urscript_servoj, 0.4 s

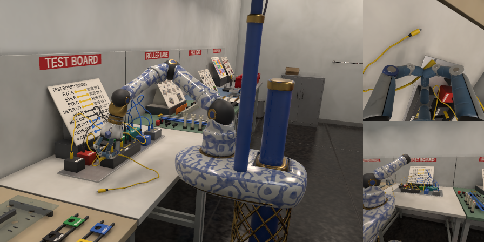R joints 32 63 80 116 -78 58 92, 478 213 115, 17 18 -97, 97 -19 14, 1, tips 0 -8 133, 6 4 128, -7 8 133. Torso joints 589. Base. Camera -198 1274 597, 31 -92 -25, -94 -33 5
servoj([0.5505, 1.0982, 1.3925, 2.0206, -1.3546, 1.0129, 1.6094])
rq_move(253)
set_thumb([0.000, -0.008, 0.133])
set_index([0.006, 0.004, 0.128])
set_middle([-0.007, 0.008, 0.133])
set_torso([0.589])
set_base([0.000, 0.000, 0.0000])

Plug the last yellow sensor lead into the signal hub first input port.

servoj([0.4465, 1.0746, 1.3842, 1.7292, -1.1170, 1.3674, 1.2661])
rq_move(255)
set_thumb([0.000, 0.006, 0.122])
set_index([-0.004, -0.002, 0.120])
set_middle([0.011, -0.006, 0.116])
